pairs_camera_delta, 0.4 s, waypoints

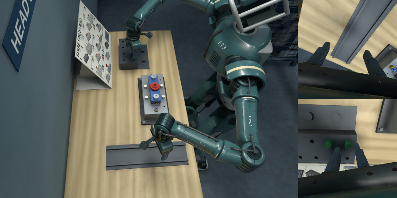R -84 -252 1461, -5 56 83, 34 79 -51, 31. L 43 203 1083, -5 56 83, -38 -78 50, 80. Base. Camera 1179, 5 -56 -83

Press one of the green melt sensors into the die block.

R: position x=-2 y=+17 z=+26 rotation rx=+0.0 ry=+0.0 rz=+0.1 | L: position x=+0 y=+0 z=+0
